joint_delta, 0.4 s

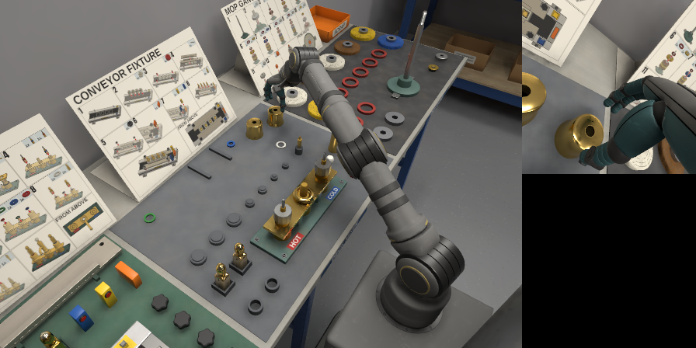R joints 14 53 -40 40 42 59 -18, 627 -277 72, 0 1 -100, 92 -38 -1, 59, tips 12 3 105, 20 75 105, 6 76 105. Torso joints 353. Base. Camera 85 541 779, 41 -56 -72, -81 -59 -1

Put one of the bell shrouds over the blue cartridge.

R491493503530501479489501i500500500m500500500 B500500500
